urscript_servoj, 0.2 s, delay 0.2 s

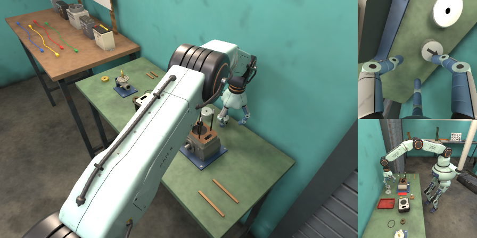R joints 8 60 53 1 60 17, 646 -91 66, -1 1 -100, 90 -44 -1, 68, tips 0 -42 146, 36 21 146, -36 21 147. Torso joints 280. Base. Camera -47 -167 712, 66 28 -70, 40 -92 0
servoj([0.1360, 1.0408, 0.9207, 0.0252, 1.0550, 0.3053])
rq_move(133)
set_thumb([0.000, -0.042, 0.146])
set_index([0.036, 0.021, 0.146])
set_middle([-0.036, 0.021, 0.147])
set_torso([0.280])
set_base([0.000, 0.000, 0.0000])

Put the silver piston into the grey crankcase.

servoj([0.0877, 1.1197, 0.7535, 0.0104, 1.1362, 0.3792])
set_middle([-0.037, 0.021, 0.146])
set_base([0.000, 0.000, -0.0002])
